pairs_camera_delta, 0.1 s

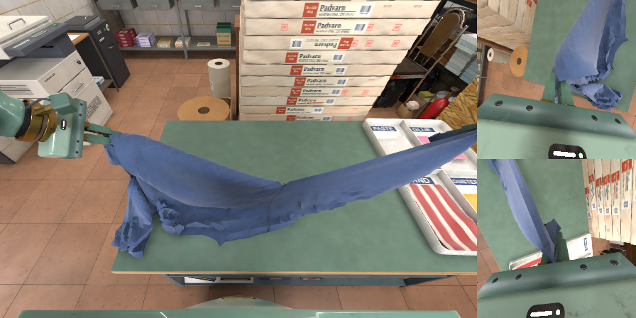R 465 -49 416, -23 13 96, 0 -99 14, 3. L -284 -49 448, 42 10 90, 0 99 -11, 7. Base. Head 0 50. Camera 1470, 0 -64 -77

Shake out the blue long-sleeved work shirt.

R: position x=+4 y=+2 z=+28 rotation rx=+0.0 ry=+1.1 rz=-0.3 grip=+1 | L: position x=+7 y=-1 z=+34 rotation rx=+0.5 ry=-0.7 rz=+0.0 grip=-1 | base forward=+0 left=+0 turn_left=+0.0 | head pan=+0.1 tilt=-0.1
